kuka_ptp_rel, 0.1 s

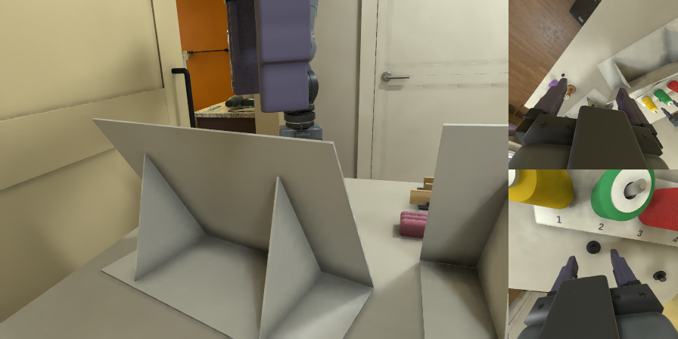R joints 26 88 -101 102 -15 -13 17, 124 -530 63, 0 0 -100, 97 -23 0, 63. L joints 116 -4 -122 117 -49 9 -153, 319 -26 330, 0 0 -100, 0 -100 0, 94. Torso joints 738. Base. Camera 382 242 355, -18 -93 -31, -98 21 -6

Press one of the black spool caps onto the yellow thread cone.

R: PTP_REL {A1 -0.46, A2 -1.07, A3 -0.23, A4 -1.26, A5 0.69, A6 0.19, A7 0.01}
R: GRIP(45.8)
